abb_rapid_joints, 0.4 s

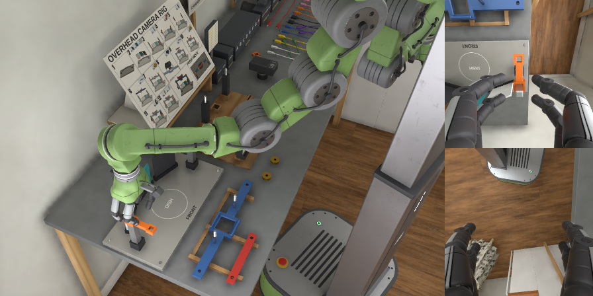R joints 89 -52 40 116 133 130 35, 84 -368 192, 0 0 -100, 98 17 0, 126, tips 18 -74 147, 18 74 147, -18 74 147, -18 -74 147. L joints 59 13 27 63 134 129 0, 325 611 194, 0 1 -100, -27 96 0, 38, tips 18 27 146, 18 -27 146, -18 -29 146, -18 29 146. Torso joints 845. Base. Camera -277 937 1133, 46 -50 -73, -73 -69 0
T_ROB_R: MoveAbsJ [88.6,-52.2,39.6,115.7,133.0,129.6,34.6], vmax, fine, tool0;
T_ROB_R: g_MoveTo 126.1;
T_ROB_R: Set_thumb [18.4,-73.9,146.7];
T_ROB_R: Set_index [18.4,73.7,146.7];
T_ROB_R: Set_middle [-18.4,73.7,146.7];
T_ROB_R: Set_ring [-18.4,-73.7,146.7];
T_ROB_L: MoveAbsJ [59.4,12.6,27.1,63.3,134.0,128.5,0.1], vmax, fine, tool0;
T_ROB_L: g_MoveTo 37.7;
T_ROB_L: Set_thumb [18.2,26.6,146.2];
T_ROB_L: Set_index [18.4,-27.1,146.4];
T_ROB_L: Set_middle [-18.4,-29.4,146.4];
T_ROB_L: Set_ring [-18.4,28.9,146.5];
Set_torso [845.4];
Set_base [0.0,0.0,0.0];

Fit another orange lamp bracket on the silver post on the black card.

T_ROB_R: MoveAbsJ [88.6,-52.2,39.6,115.8,133.0,129.6,34.6], vmax, fine, tool0;
T_ROB_R: Set_middle [-18.4,73.6,146.7];
T_ROB_R: Set_ring [-18.4,-73.6,146.7];
T_ROB_L: MoveAbsJ [59.4,11.8,33.0,62.8,127.8,137.4,-7.9], vmax, fine, tool0;
T_ROB_L: g_MoveTo 84.0;
T_ROB_L: Set_thumb [18.1,51.7,146.3];
T_ROB_L: Set_index [18.4,-51.8,146.5];
T_ROB_L: Set_middle [-18.4,-53.7,146.5];
T_ROB_L: Set_ring [-18.4,53.8,146.6];
Set_base [0.0,-0.1,0.0];
